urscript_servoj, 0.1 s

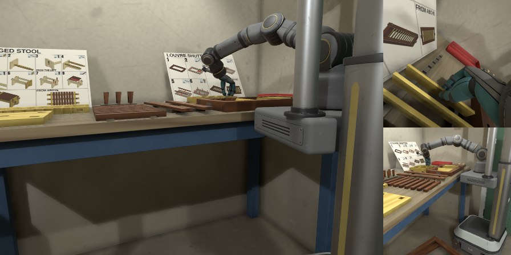R joints -11 60 36 56 -69 86 130, 598 158 835, 18 2 -98, 21 -98 2, 2, tips 12 32 105, 17 46 106, 3 48 105. Torso joints 455. Base. Camera -605 500 893, 98 -13 -17, -14 -99 -2
servoj([-0.1954, 1.0470, 0.6218, 0.9786, -1.2108, 1.5087, 2.2733])
rq_move(249)
set_thumb([0.012, 0.032, 0.105])
set_index([0.017, 0.046, 0.106])
set_middle([0.003, 0.048, 0.105])
set_torso([0.455])
set_base([0.000, 0.000, 0.0000])

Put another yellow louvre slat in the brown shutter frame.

servoj([-0.1943, 1.0355, 0.6237, 0.9750, -1.2059, 1.5179, 2.2623])
rq_move(255)
set_thumb([0.014, 0.043, 0.101])
set_index([0.017, 0.040, 0.103])
set_middle([0.004, 0.045, 0.104])
